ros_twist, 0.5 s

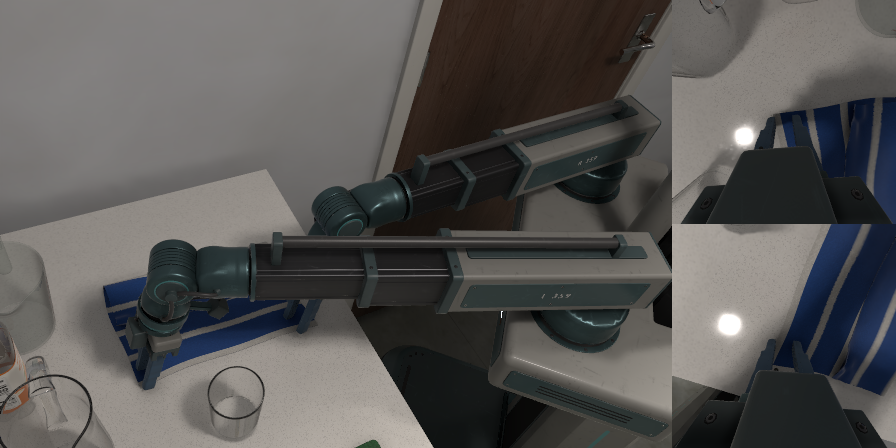R 472 279 925, 11 19 -98, 86 -51 0, 24. L 653 459 925, 16 16 -97, 70 -71 0, 24. Camera 361 856 1836, 9 -66 -74, -94 -30 15

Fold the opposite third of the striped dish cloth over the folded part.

right_twist: {linear: {x: -0.001, y: 0.001, z: 0.000}, angular: {x: 0.00, y: -0.01, z: 0.00}}
right_gripper: {position: 0.018}
left_twist: {linear: {x: 0.000, y: 0.000, z: 0.000}, angular: {x: 0.00, y: 0.00, z: 0.00}}
left_gripper: {position: 0.018}
